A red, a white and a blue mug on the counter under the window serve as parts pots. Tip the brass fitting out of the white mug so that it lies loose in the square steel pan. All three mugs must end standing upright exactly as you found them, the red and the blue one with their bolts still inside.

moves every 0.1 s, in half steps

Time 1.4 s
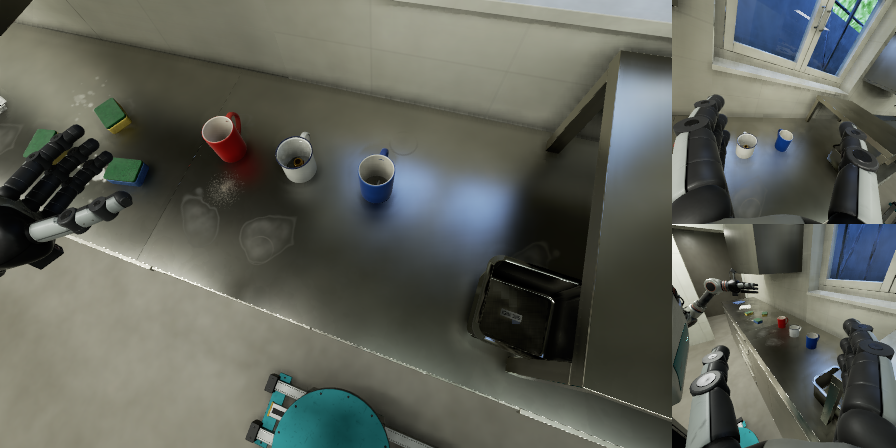C569 R555578195440507580580495560126t500425645i523574647m500574647r477574647e575654134 L424581296573507568567473431126t500576645i523426647m500426647r477426647e328626217

hold
B500500495
B500500482
B500500465
B500500450
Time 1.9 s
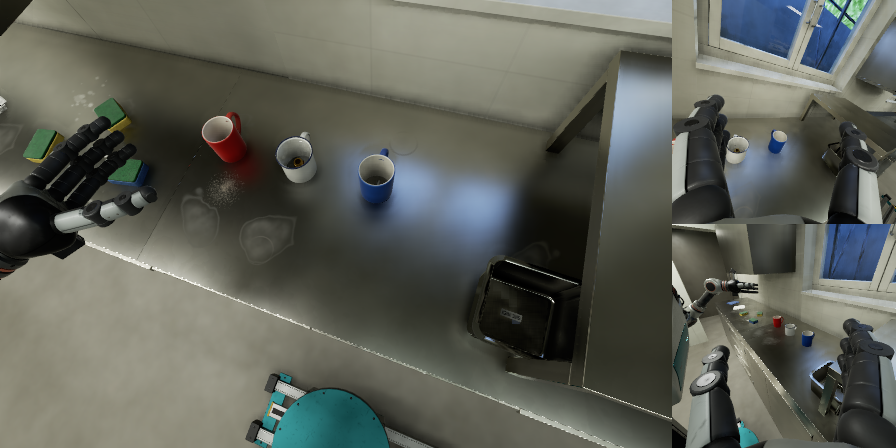C569 R558578188447507584584495554126t500425645i523574647m500574647r477574647e574654127 L434581299578507563562473426126t500576645i523426647m500426647r477426647e331626224

B500500441
B500500437
B500500439
B500500447
B500500460
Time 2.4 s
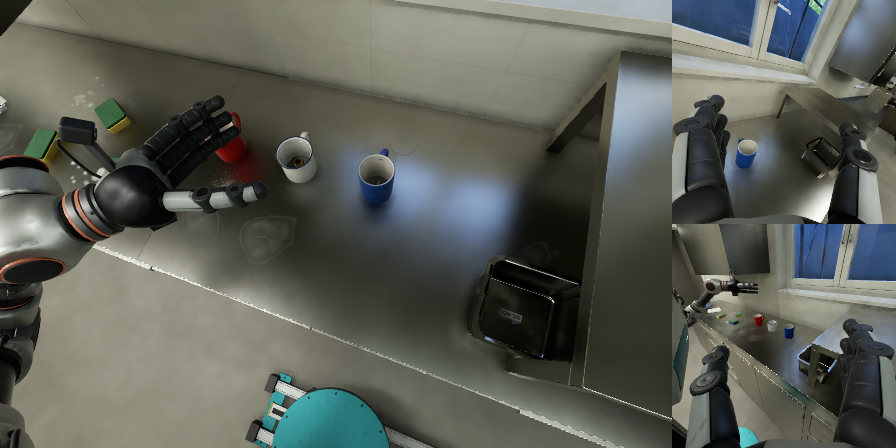C569 R563578165467507594594495534126t500425645i523574647m500574647r477574647e565654102 L467581300590507544544474414126t500576645i523426647m500426647r477426647e351626251

B500500475
hold
hold
L488522513497500506500 B500500500
L477544525496500513500
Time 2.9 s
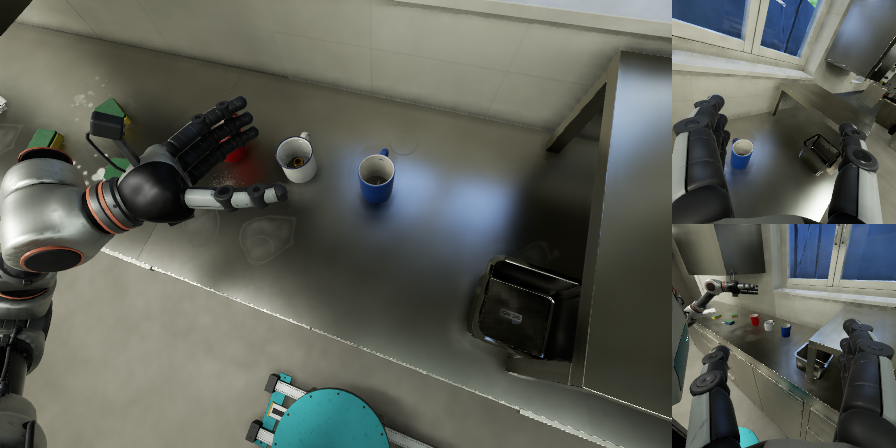C569 R563578162470507595595495531126t500425645i523574647m500574647r477574647e562654097 L470584302591510541542474413126t500576645i523426647m500426647r477426647e354627255

L470560535496502519500
L466572539495502520500
L462578544496502519500
L460580545499502518500
L459580544501502517500
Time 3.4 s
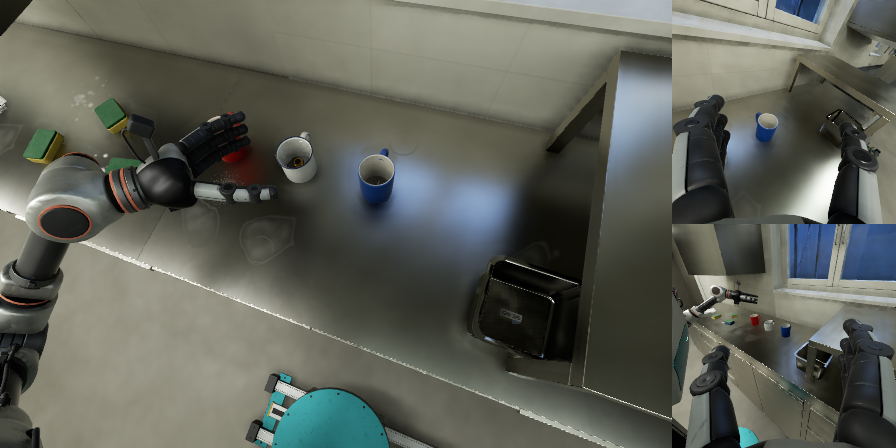C569 R563578162470507595595495531126t500425645i523574647m500574647r477574647e562654097 L460605313588527538544480413126t500576645i523426647m500426647r477426647e351629247

L460580542502502515500
L462582544503502514500
L460582545505502513500
L462582544505500510500
L462580544506496508500
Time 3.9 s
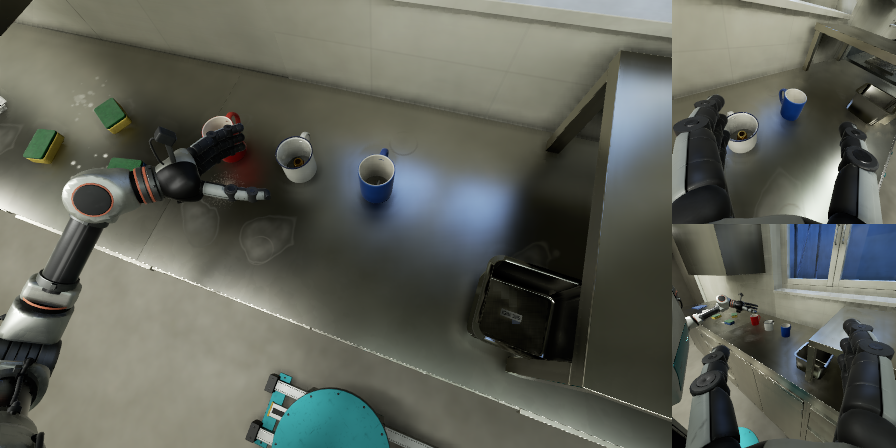C569 R563578162470507595595495531126t500425645i523574647m500574647r477574647e562654097 L449628325586535538544488411126t500576645i523426647m500426647r477426647e353635240

L460580542507494510500
L462582541507494510500
L464578538507492510500
L467572538507490510500
L473560529506490508500
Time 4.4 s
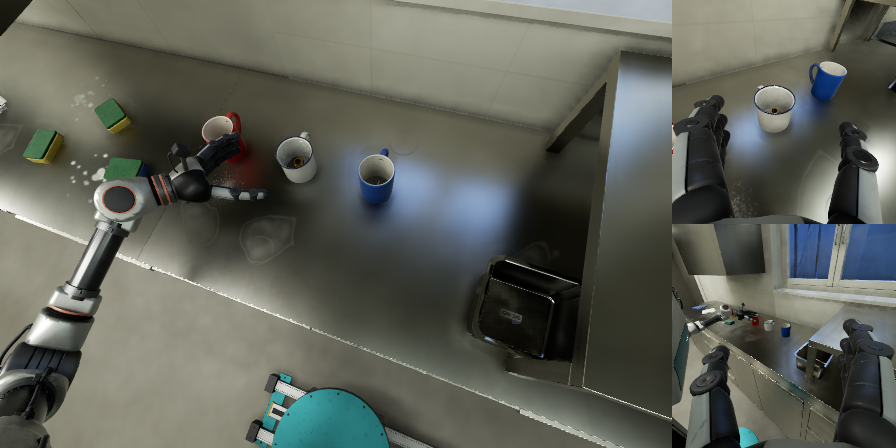C569 R563578162470507595595495531126t500425645i523574647m500574647r477574647e562654097 L439650336580539546551498414126t500576645i523426647m500426647r477426647e358642236

L481544520504492504500
L489524512503494503500
hold
hold
hold
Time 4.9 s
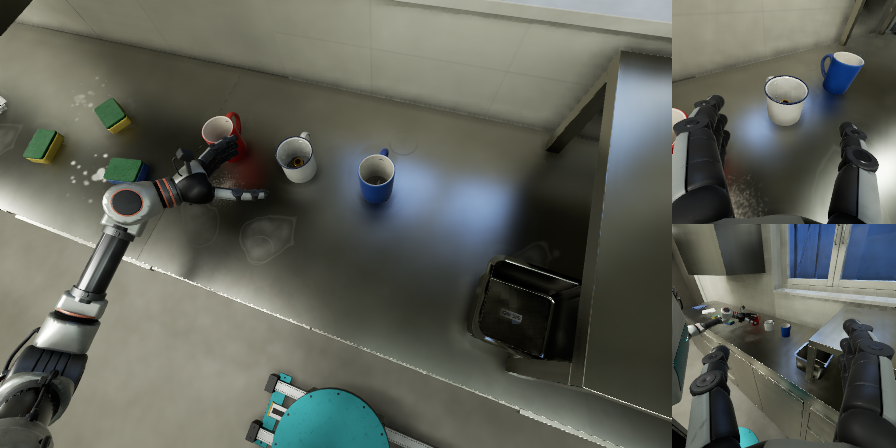C569 R563578162470507595595495531126t500425645i523574647m500574647r477574647e562654097 L436654339578539549554500416126t500576645i523426647m500426647r477426647e359644234

L515516511t500495500i500505500m500505500r500505500
L529534522
L542544531t500495500i500505500m500505500r500505500
L549546535t500496500i500504500m500504500r500504500
L548540534t500497500i500505500m500505500r500505500
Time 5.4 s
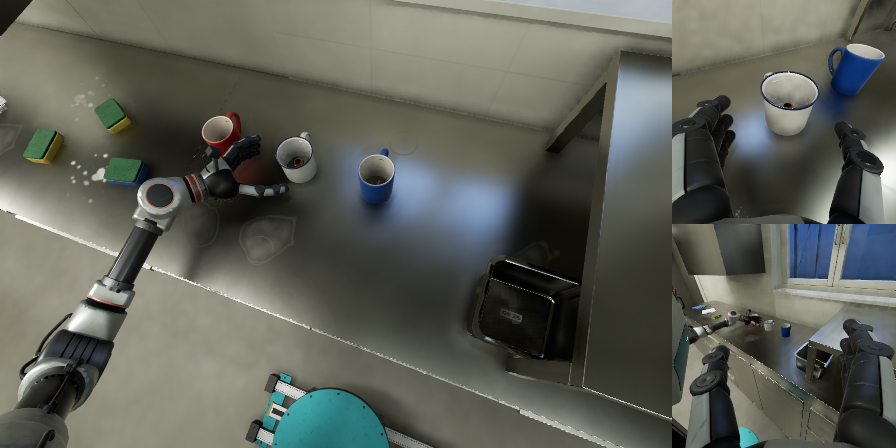C569 R563578162470507595595495531126t500425645i523574647m500574647r477574647e562654097 L447664346578539549553500415118t500569645i523433647m500433647r477433647e367648240

L546532530t500497500
L540524524i500499500m500499500r500499500
L532518522t500496501i500502500m500502500r500502500
L526512519t500500499i500500499m500500499r500500499
L523508513t500498500i500502500m500502500r500502500
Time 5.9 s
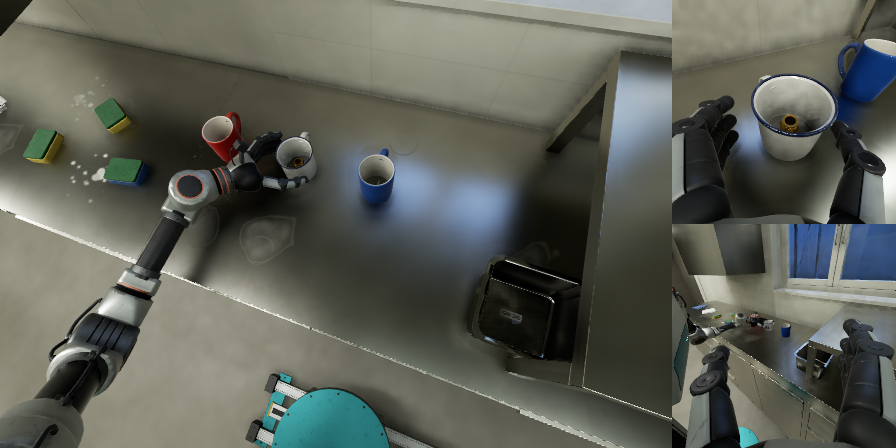C569 R563578162470507595595495531126t500425645i523574647m500574647r477574647e562654097 L456669352578539549553500415112t500566645i523436647m500436647r477436647e377651247

L520506511t500490502i500505501m500505501r500505501
L514506508t500496500i500505500m500505500r500505500
L506502505t500492499i500510500m500510500r500510500
Lt500493498i500510499m500510499r500510499
L500500500t500493499i500511500m500511500r500511500
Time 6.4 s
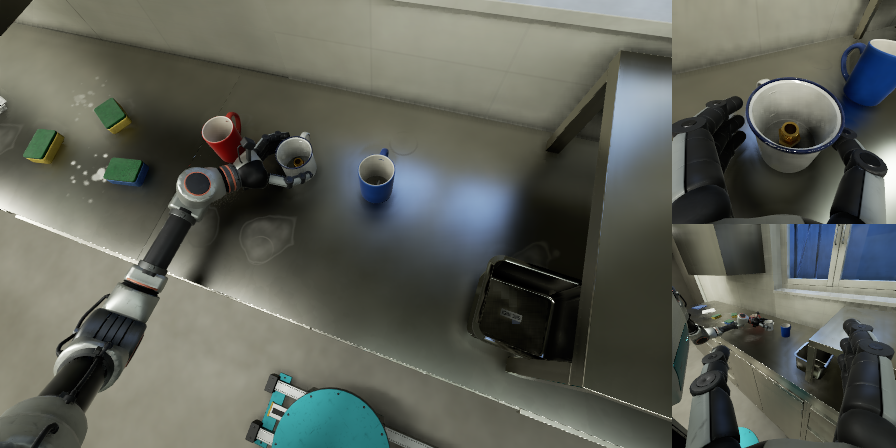C569 R563578162470507595595495531126t500425645i523574647m500574647r477574647e562654097 L459670354578539549554500416092t500557645i523447647m500447647r477447647e380651249

Lt500499500i500512500m500512500r500512500
Lt500507500i500512500m500512500r500512500
Lt500500501i500501500m500501500r500501500
Lt500485500i500505500m500505500r500505500
Lt500472499i500510499m500510499r500510499
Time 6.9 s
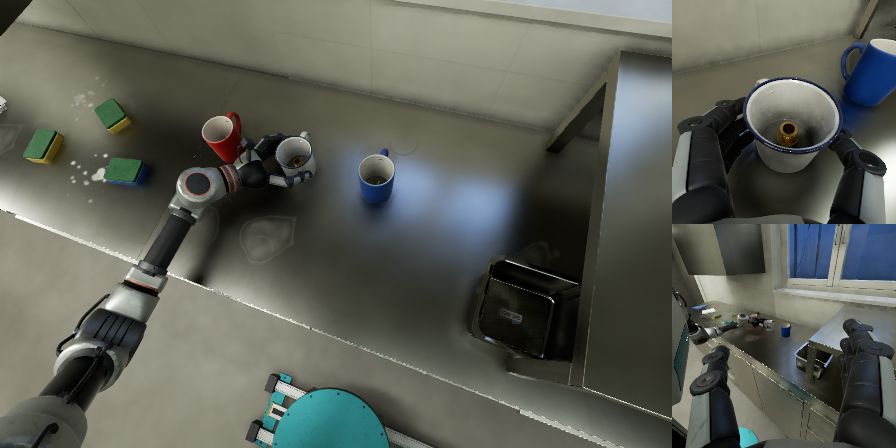C569 R563578162470507595595495531126t500425645i523574647m500574647r477574647e562654097 L459670354578539549554500416078t500553646i523458647m500457647r477458647e380651249

Lt500472498i500513499m500513499r500512499
Lt500475497i500513498m500516498r500514498
Lm500517498r500515498
hold
L500496500
L501482499
L504464496
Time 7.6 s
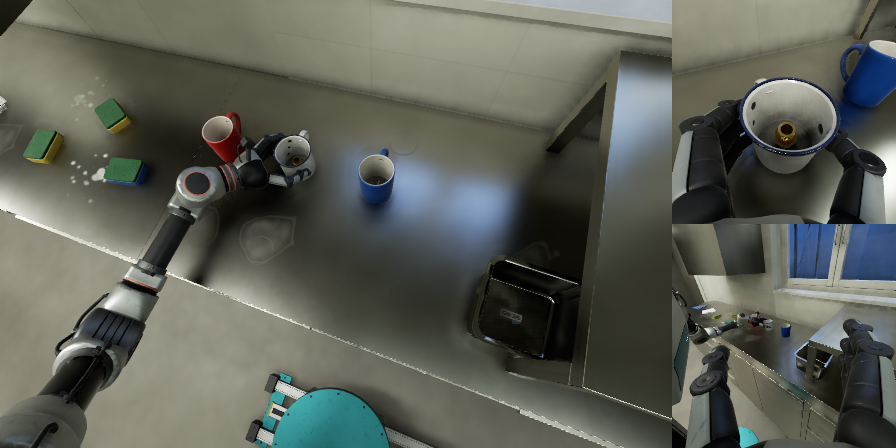C569 R563578162470507595595495531126t500425645i523574647m500574647r477574647e562654097 L459669354577539549554500416075t500550645i523460646m500457647r477459646e379651250

L511444485499504499500e480484509
L520430475499506499500e478480512
L533426462500508500500e476476514
L545428449497512500500e479476516
L552440439493520499500
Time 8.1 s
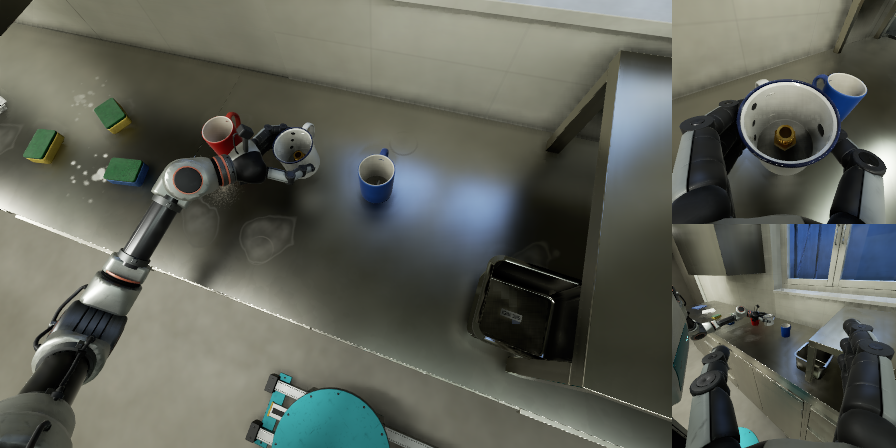C569 R563578162470507595595495531126t500425645i523574647m500574647r477574647e562654097 L467651345580540544548499413074t500550645i523461646m500458647r477459646e373645253

L556452432489524498500
L557460427484526499500
L558464426482528499500
L558466426480530501500
L560468424479530502500e530492536
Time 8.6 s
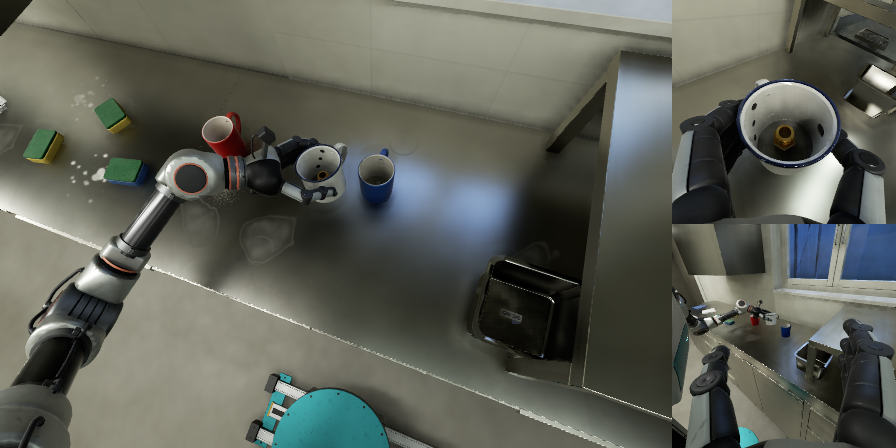C569 R563578162470507595595495531126t500425645i523574647m500574647r477574647e562654097 L483640325588544517526485405073t500550645i523461646m500458647r477459646e374640261

L560468424480530503500
L561468426479530505500
L561468429478530506500
L561468429478528506500
L563470430478528506500
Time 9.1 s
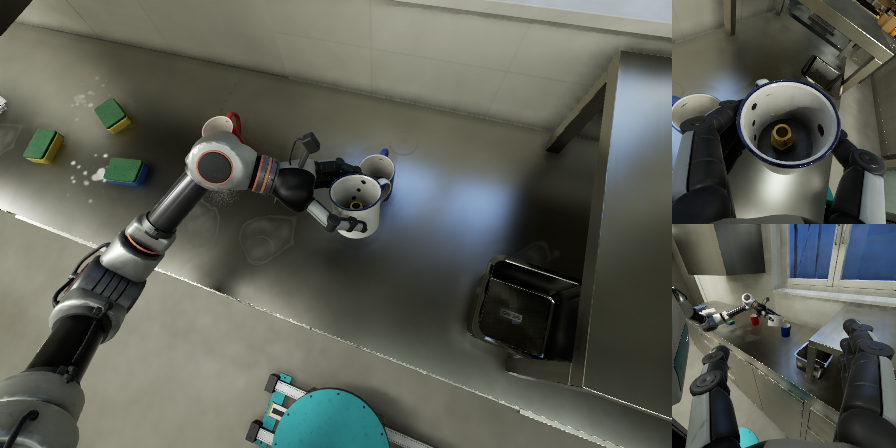C569 R563578162470507595595495531126t500425645i523574647m500574647r477574647e562654097 L499632303585550484502467406073t500550645i523461646m500458647r477459646e386637272

L561470431478528509500e579498536
L563470433478526512500
L564470434476524514500
L563472436476524514500
L563474436478522515500
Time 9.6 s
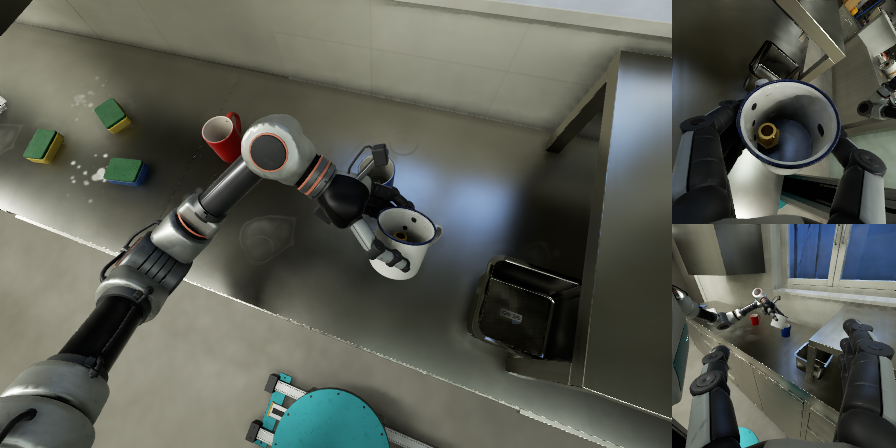C569 R563578162470507595595495531126t500425645i523574647m500574647r477574647e562654097 L517624284572552453485446417073t500549645i523461646m500458647r477459646e409635281

L563474438478520518500
L560476444477516519500
L549480453479510519500
L537486466484506515500
L519492482
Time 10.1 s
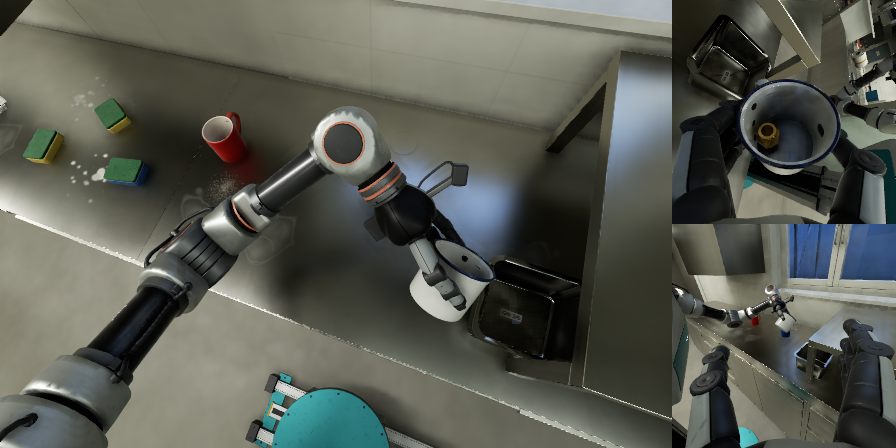C569 R563578162470507595595495531126t500425645i523574647m500574647r477574647e562654097 L531619269556551434486428432073t500549645i523461646m500458647r477459646e431631284

L504498496499500501500
L497498500
hold
L503500497499500501500
L519504485490500507500
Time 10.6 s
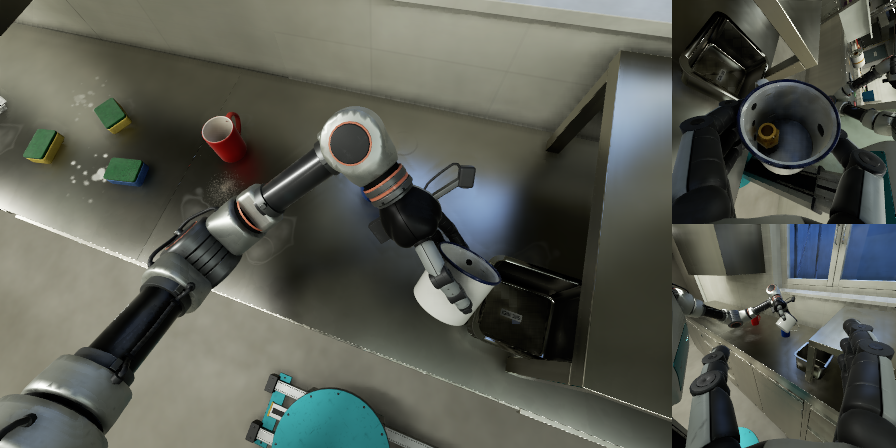C569 R563578162470507595595495531126t500425645i523574647m500574647r477574647e562654097 L532619268555551434487427433073t500549645i523461646m500458647r477459646e432631284

L536510473481500515500
L544520467475500518500e552512477
L547532464474500519500
L546542466472502521500
L542544473472502521500
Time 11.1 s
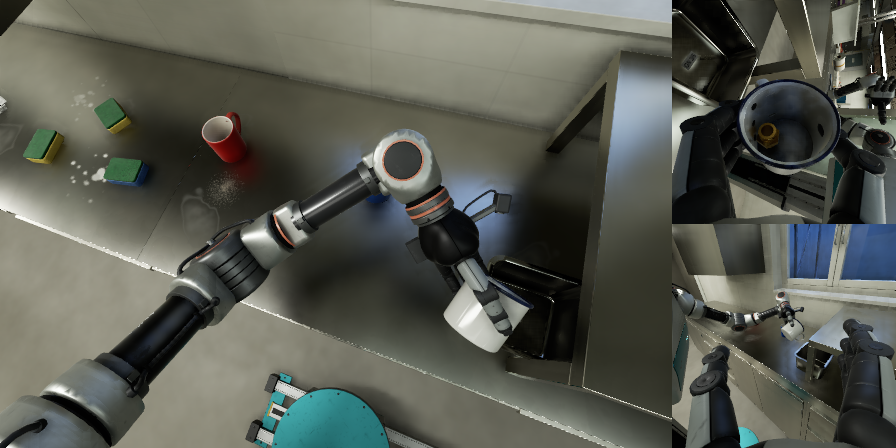C569 R563578162470507595595495531126t500425645i523574647m500574647r477574647e562654097 L544626259546543422500412452073t500549645i523461646m500458647r477459646e445633278

L537544478472500521500
L535542480472500521500
L531536485472500521500
L525528491474500522500
L520518497474500522500
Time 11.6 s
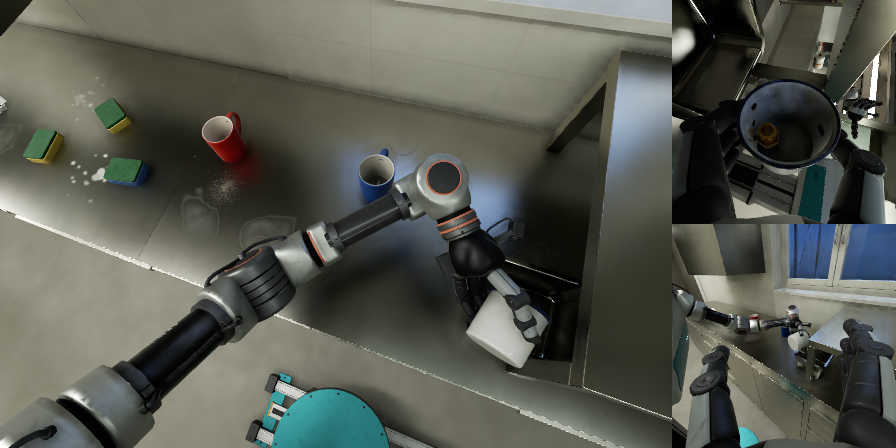C569 R563578162470507595595495531126t500425645i523574647m500574647r477574647e562654097 L553636255538528412519404478073t500549645i523461646m500458647r477459646e457635271

L513508501474500522500
L509500505475500521500
L507496507475498518500
L507494510478496518500
L506494508479496516500
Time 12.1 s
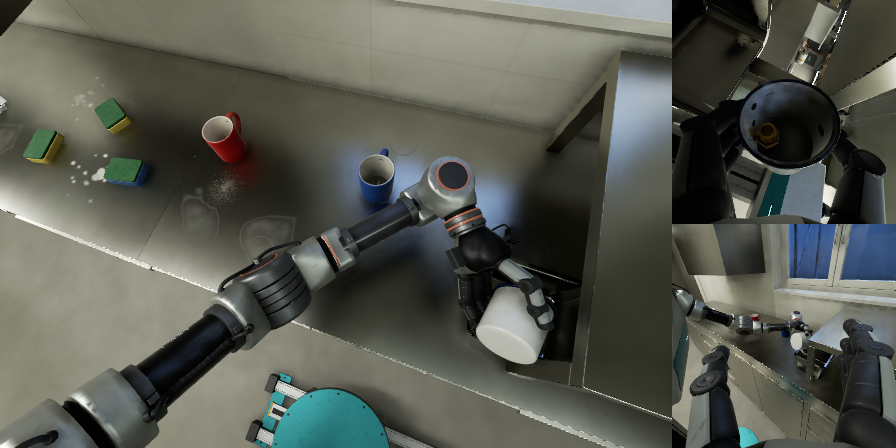C569 R563578162470507595595495531126t500425645i523574647m500574647r477574647e562654097 L555636256535513407538407501073t500549645i523461646m500458647r477459646e463633269

L506494508481496515500
L506496508479496516500
L507494510478494515500
L506494511478494515500
L505496510481496515500
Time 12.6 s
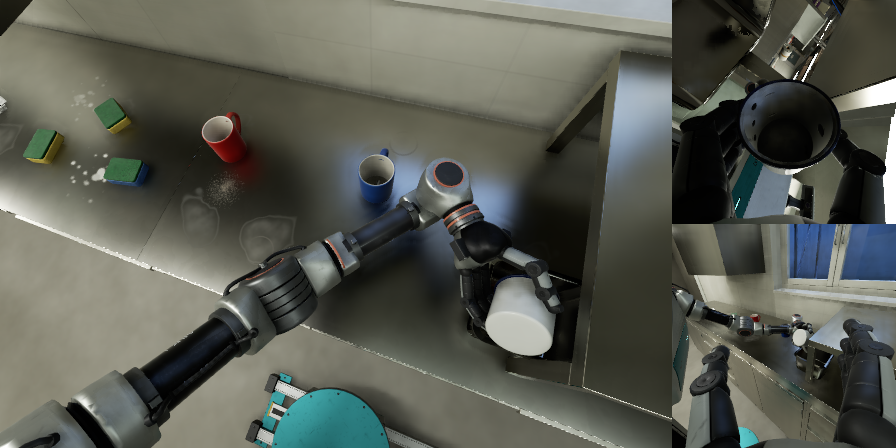C569 R563578162470507595595495531126t500425645i523574647m500574647r477574647e562654097 L557634259538499408550416522073t500549645i523461646m500458647r477459646e466633267

L503496508483496512500
L502496504489496506500
hold
L500500500500500500500
hold
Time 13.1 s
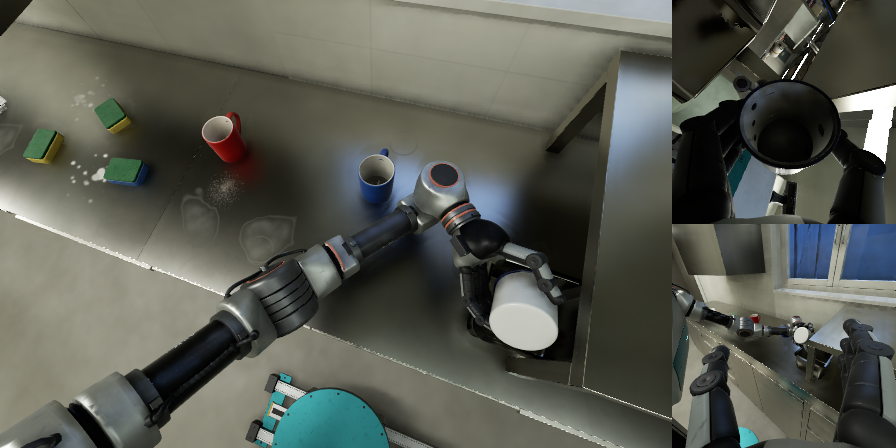C569 R563578162470507595595495531126t500425645i523574647m500574647r477574647e562654097 L558634260540493409554422530073t500549645i523461646m500458647r477459646e466634266

L498502496510502493500
L495502490519506488500
L493504488524506484500
L493506488526506481500
L493506488528506479500
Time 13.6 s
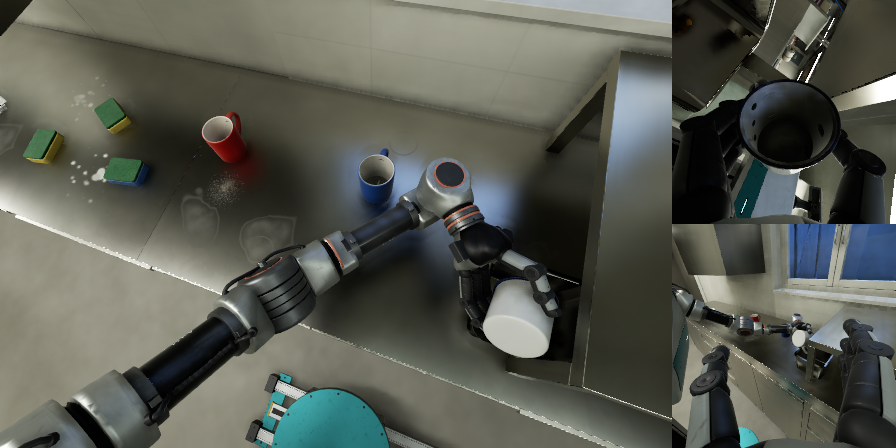C569 R563578162470507595595495531126t500425645i523574647m500574647r477574647e562654097 L556635257536505407545412513073t500549645i523461646m500458647r477459646e465633268

L493506488528506479500
L491506489526504481500
L490506490526504481500
L490504490528502479500
L490502493528500479500e476512505
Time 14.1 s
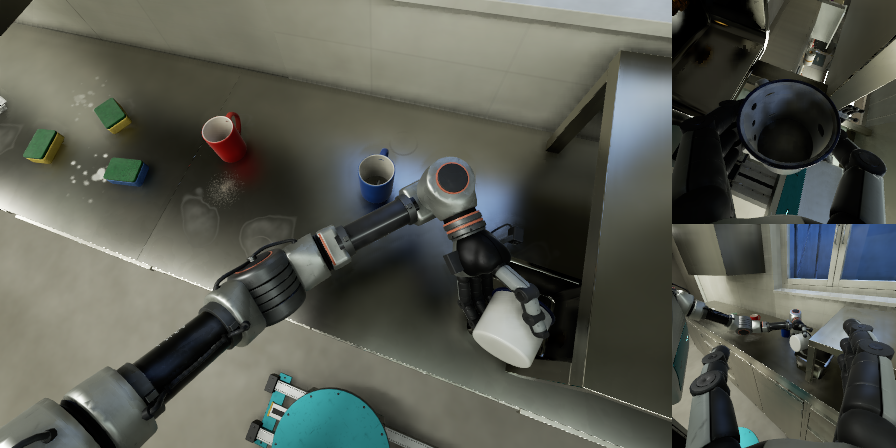C569 R563578162470507595595495531126t500425645i523574647m500574647r477574647e562654097 L554637254535523409526405487073t500549645i523461646m500458647r477459646e459634270

L486492498528500479500
L480482503526500478500
L473474508525500479500
L468466514526500481500
L462460520528500479500
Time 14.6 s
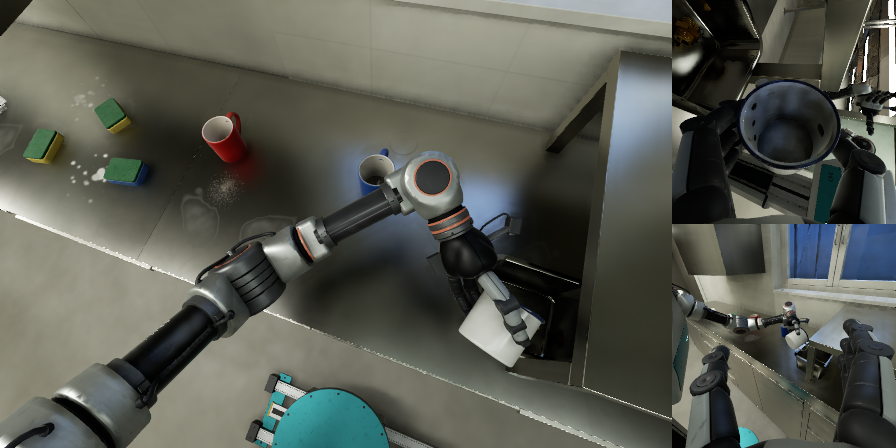C569 R563578162470507595595495531126t500425645i523574647m500574647r477574647e562654097 L548632256542538418507408461073t500549645i523461646m500458647r477459646e450635275

L460460525526502478500
L457464528525502479500
L456468530525500479500
L457480531523500481500
L461492530521502484500
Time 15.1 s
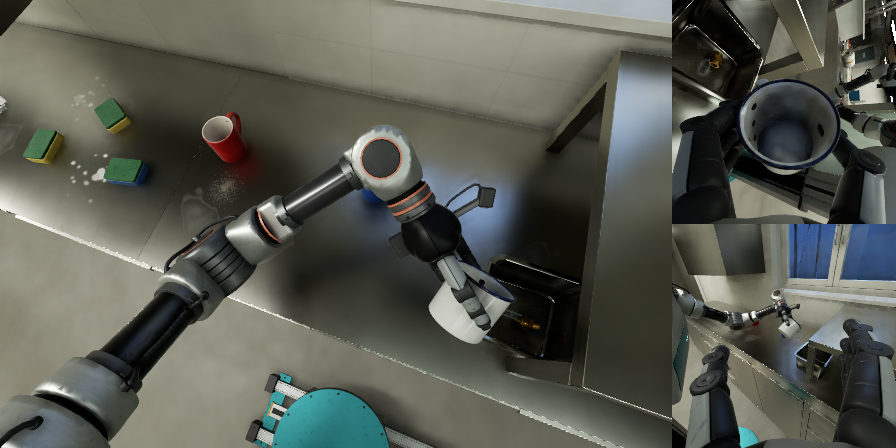C569 R563578162470507595595495531126t500425645i523574647m500574647r477574647e562654097 L536624264551549429490421439073t500549645i523461646m500458647r477459646e437633281

L478498518511502491500
L493500504
hold
hold
L479506519510498493500
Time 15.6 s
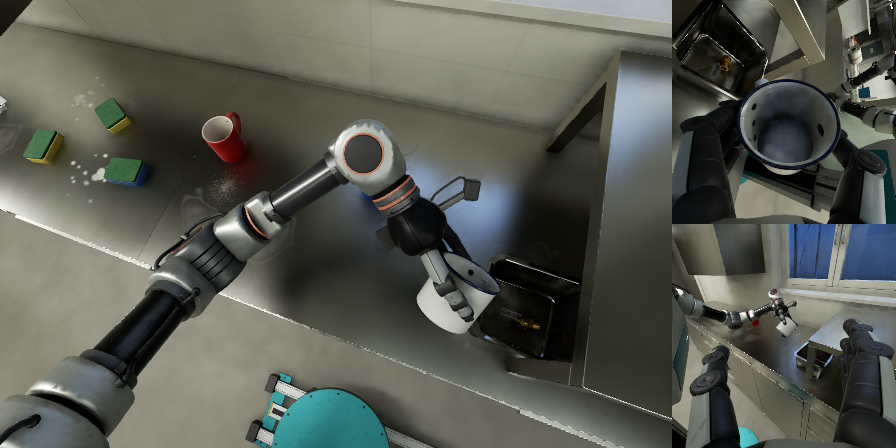C569 R563578162470507595595495531126t500425645i523574647m500574647r477574647e562654097 L533624266552550431486425435073t500549645i523461646m500458647r477459646e433633282

L456512538521494484500
L441516554523488481500e421516497
L436520563525484482500
L434522567525480485500
L436522569525478485500
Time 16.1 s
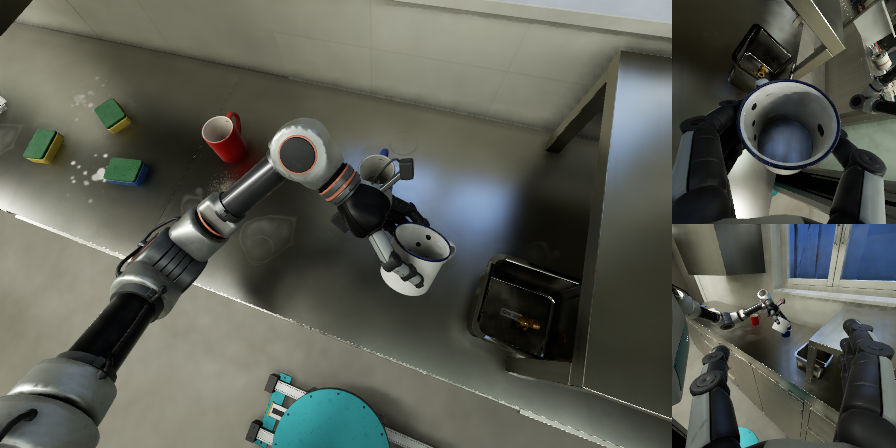C569 R563578162470507595595495531126t500425645i523574647m500574647r477574647e562654097 L518629282568554451485444418073t500549645i523461646m500458647r477459646e411635281

L436524569524476486500
L435524573524476489500
L435524576525474491500e420502469
L436524574524472492500
L437526576522472494500
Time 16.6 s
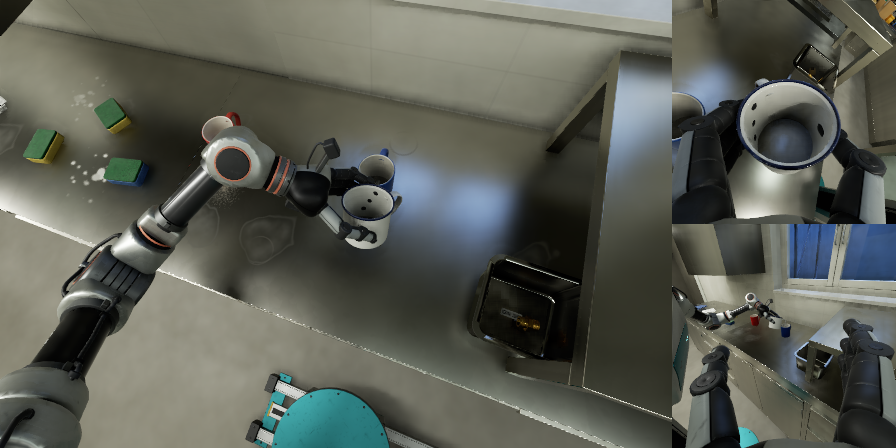C569 R563578162470507595595495531126t500425645i523574647m500574647r477574647e562654097 L500635303582554482502466406073t500549645i523461646m500458647r477459646e387636274

L439526577522472494500
L438528579523472496500
L438528579521472498500
L440528578520472499500e466506469
L440528578518470501500
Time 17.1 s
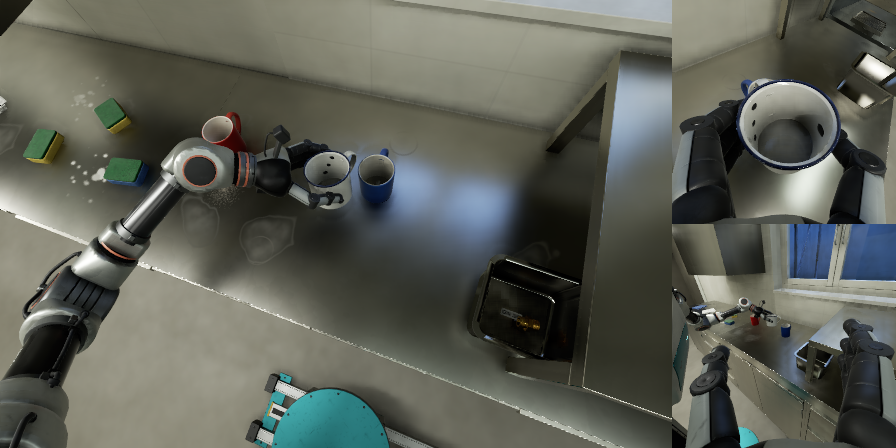C569 R563578162470507595595495531126t500425645i523574647m500574647r477574647e562654097 L483643326584551516526486405073t500549645i523461646m500458647r477459646e373636265

L440530578518470501500
L440534578517472502500
L443540576513476501500
L447546568510480501500
L456554552504484501500e512524484
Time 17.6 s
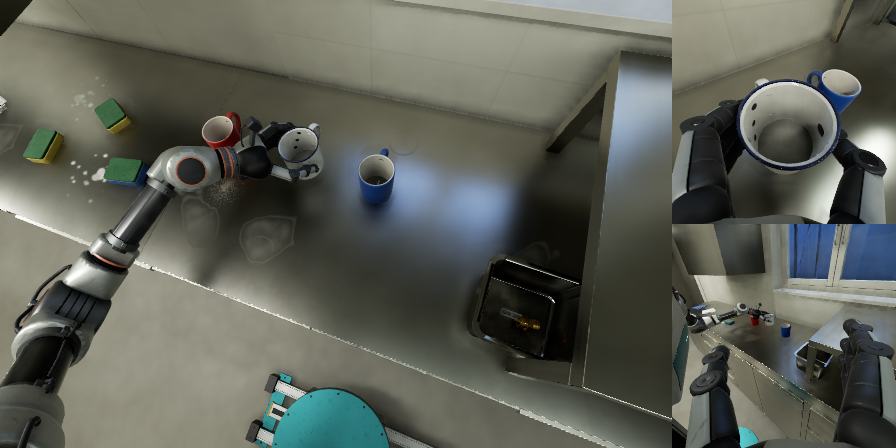C569 R563578162470507595595495531126t500425645i523574647m500574647r477574647e562654097 L466653347577548542548500412073t500549645i523461646m500458647r477459646e370638260

L467554538500488500500
L480550525
L488544516500496500500
L493538510
L495532506
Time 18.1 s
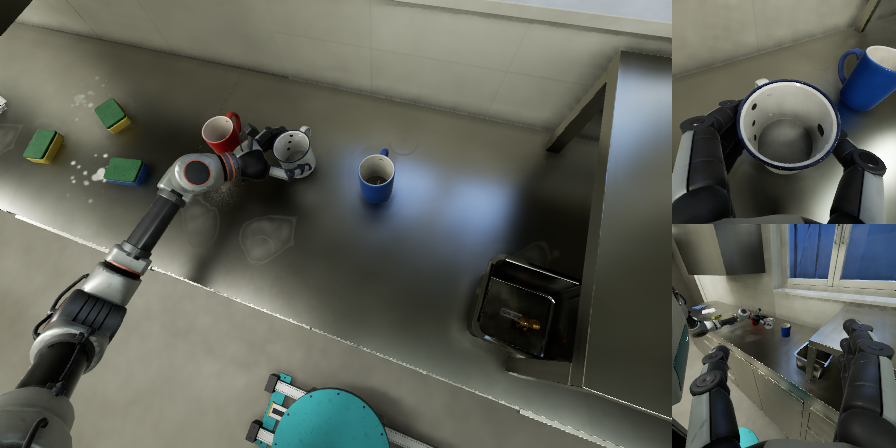C569 R563578162470507595595495531126t500425645i523574647m500574647r477574647e562654097 L460666355575548546553500415073t500549645i523461646m500458647r477459646e374643257

L499526501
L500520500500498500500
hold
hold
L500502500t500482499i500508500m500512498r500511499
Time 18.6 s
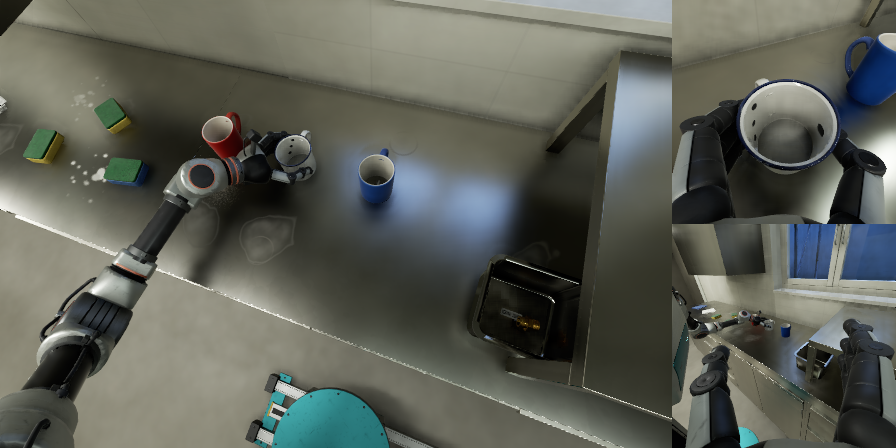C569 R563578161470507595595495531126t500425645i523574647m500574647r477574647e562654097 L460670355574548547553500415073t500549645i523461646m500458647r477459646e375645256

Lt500494500i500503500m500504500r500504500
Lt500501500i500499500m500499500r500499500
Lt500501500i500499500m500499500r500499500
Lt500501500i500498500m500498500r500498500
Lt500502500i500497500m500498500r500498500
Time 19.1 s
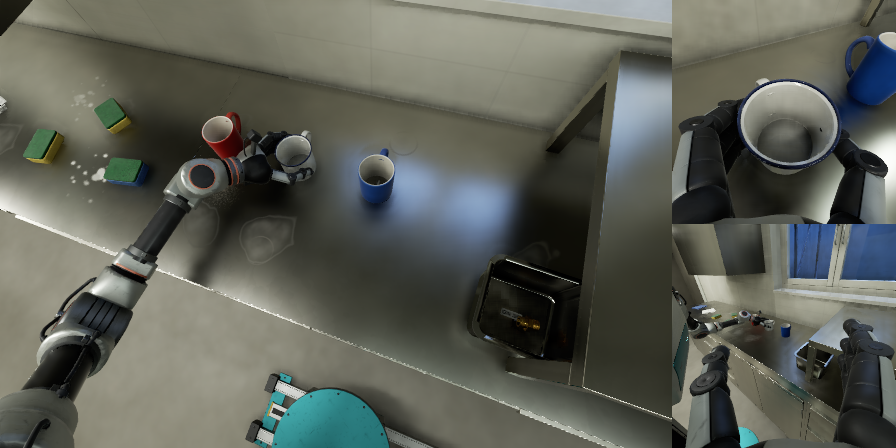C569 R563578162470507595595495531126t500425645i523574647m500574647r477574647e562654097 L460670355574548547553500416078t500552645i523459646m500456647r477457646e375645256

Lt500505500i500493500m500493500r500493500
Lt500510500i500485500m500488500r500487500
Lt500513500i500483500m500485500r500484500
Lt500509500i500487500
Lt500504500i500493500
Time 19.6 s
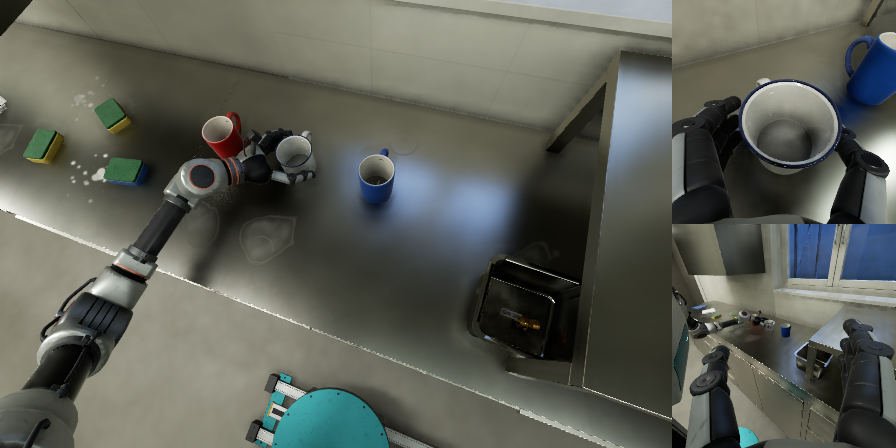C569 R563578162470507595595495531126t500425645i523574647m500574647r477574647e562654097 L460670355574548547554500416104t500563645i523442647m500442647r477441647e375645256

hold
Lt500499500
Lt500499500
L497498497t500501500i500498500m500498500r500498500
L484492491497500503500t500507500i500492500m500492500r500493500
L470484483496500507500t500511500i500487500m500491501r500488500
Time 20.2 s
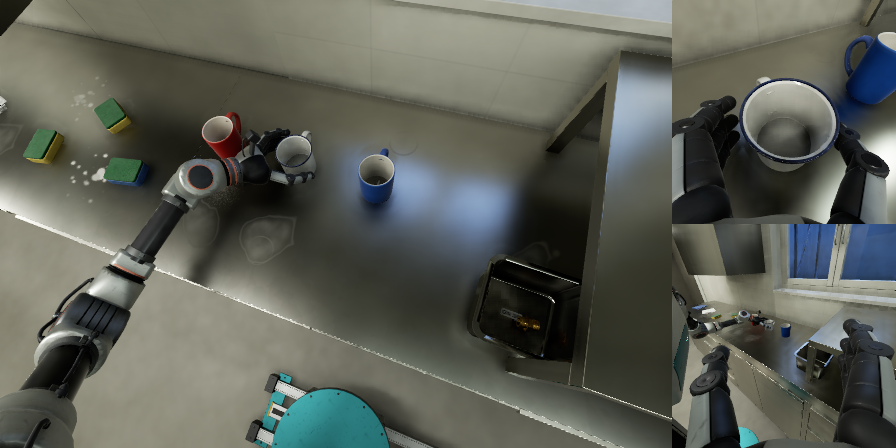C569 R563578162470507595595495531126t500425645i523574647m500574647r477574647e562654097 L459670354574549547554500416110t500565645i523437647m500437647r477437647e373644255

L462474476492500514500t500509501i500490500m500489500
L461466474487500523500i500494500
L460458476483502527500t500504500r500498500e447422533
L460454476480502530500e456418535
L464446477480500530500
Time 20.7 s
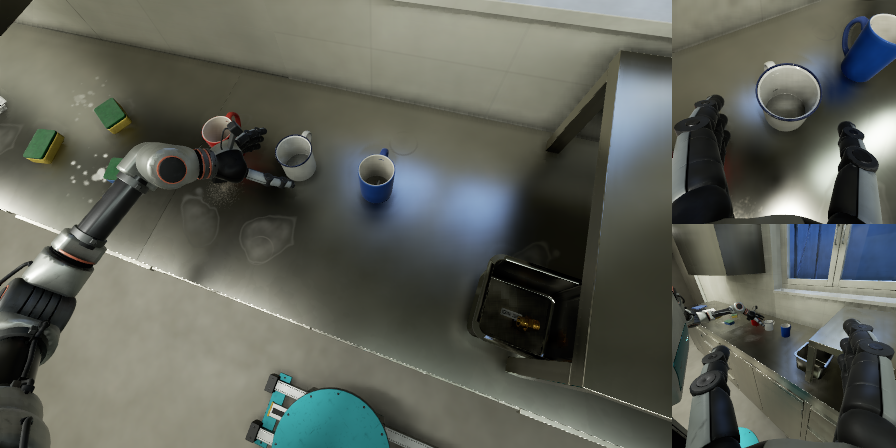C569 R563578162470507595595495531126t500425645i523574647m500574647r477574647e562654097 L448660347561569539554500416126t500575645i523426647m500426647r477426646e359626261

L465440479480500530500
L467436480480502530500
L470434480481502529500
L475440485482500525500
L483450489487500520500
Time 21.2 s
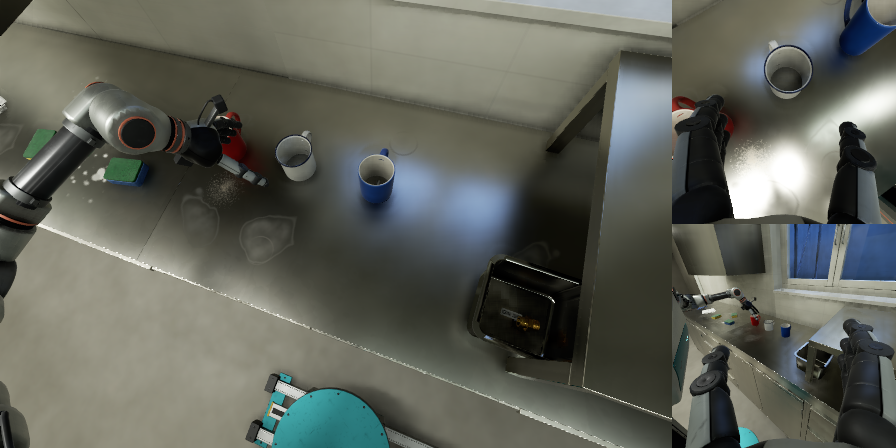C569 R563578162470507595595495531126t500425645i523574647m500574647r477574647e562654097 L439644341540588526554500416126t500576645i523426647m500426647r477426646e354602271

L489470495492502512500
hold
hold
L500500500
hold
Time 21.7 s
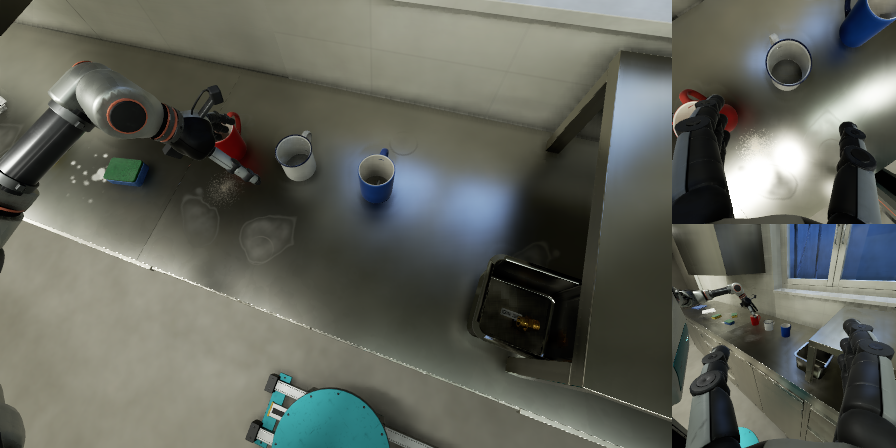C569 R563578162470507595595495531126t500425645i523574647m500574647r477574647e562654097 L437640341536591523553500415126t500576645i523426647m500426647r477426646e354598273

hold
hold
hold
hold
hold
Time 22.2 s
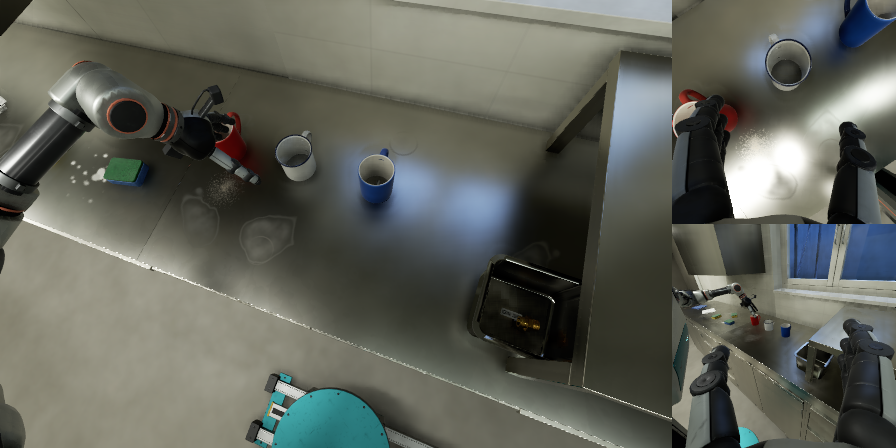C569 R563578162470507595595495531126t500425645i523574647m500574647r477574647e562654097 L437640340536591523553500415126t500576645i523426647m500426647r477426646e354598273

hold
hold
hold
hold
hold
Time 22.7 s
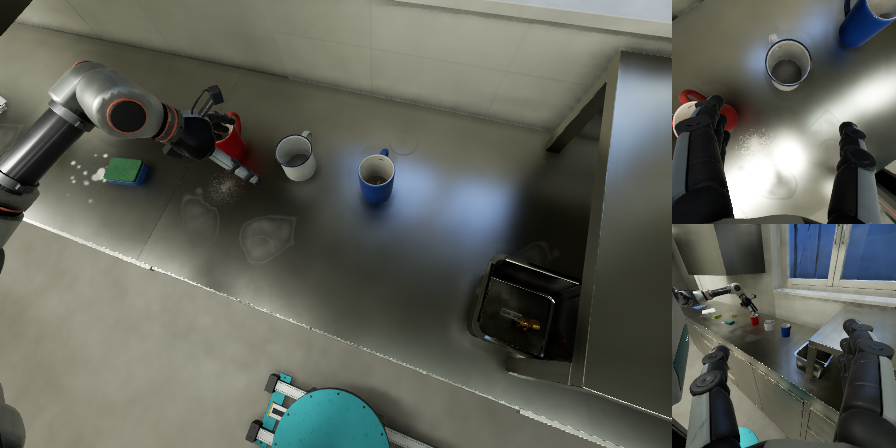C569 R563578162470507595595495531126t500425645i523574647m500574647r477574647e562654097 L437640341536591523553500415126t500576645i523426647m500426647r477426646e354598273

done
